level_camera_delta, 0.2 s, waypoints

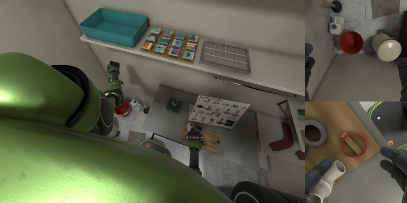R 333 947 137, -3 100 -2, -81 -4 -58, 75, tips 0 -47 145, 12 46 147, -12 46 147. L -344 830 569, 0 100 0, -45 0 -89, 126, tips 0 75 145, 12 -74 147, -12 -74 147. Base. Camera 1029, 0 89 46, 100 0 0

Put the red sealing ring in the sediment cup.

R503510496500500499501t500500500i500500500m500500500 L501500500500500500500 B500500500
